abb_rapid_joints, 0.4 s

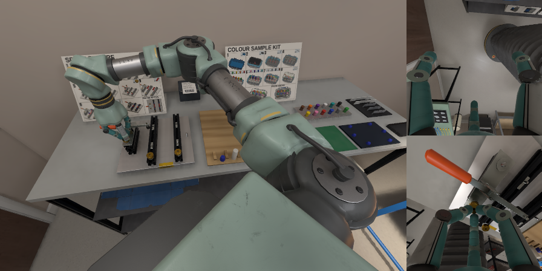R joints 97 21 -99 82 -115 102 -29, 557 -90 120, 0 0 -100, -53 -85 0, 8, tips 0 -12 147, 10 6 147, -11 6 147. L joints -3 127 24 125 -79 100 -79, 307 334 323, 0 0 -100, 0 -100 0, 142, tips 0 82 147, 71 -41 147, -71 -41 147. Torso joints 380. Base. Head -43 49. Camera 83 -51 552, 48 -45 -75, -68 -74 0
T_ROB_R: MoveAbsJ [96.9,20.6,-98.9,82.2,-114.7,101.8,-29.1], vmax, fine, tool0;
T_ROB_R: g_MoveTo 8.0;
T_ROB_R: Set_thumb [0.0,-11.9,146.8];
T_ROB_R: Set_index [10.1,5.9,146.7];
T_ROB_R: Set_middle [-10.7,6.2,146.9];
T_ROB_L: MoveAbsJ [-2.5,127.4,23.7,124.8,-79.3,99.9,-79.4], vmax, fine, tool0;
T_ROB_L: g_MoveTo 142.1;
T_ROB_L: Set_thumb [0.0,82.0,146.6];
T_ROB_L: Set_index [71.1,-41.0,146.5];
T_ROB_L: Set_middle [-71.1,-41.0,146.5];
Set_torso [379.9];
Set_base [0.0,0.0,0.0];
Set_head [-42.6,48.8];

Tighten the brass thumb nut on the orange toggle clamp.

T_ROB_R: MoveAbsJ [100.0,19.9,-104.2,81.9,-108.8,96.8,-81.6], vmax, fine, tool0;
T_ROB_R: g_MoveTo 7.9;
T_ROB_R: Set_thumb [0.0,-11.4,147.1];
T_ROB_R: Set_index [9.9,5.6,146.5];
T_ROB_R: Set_middle [-10.3,6.1,146.8];
Set_base [0.0,0.1,0.0];
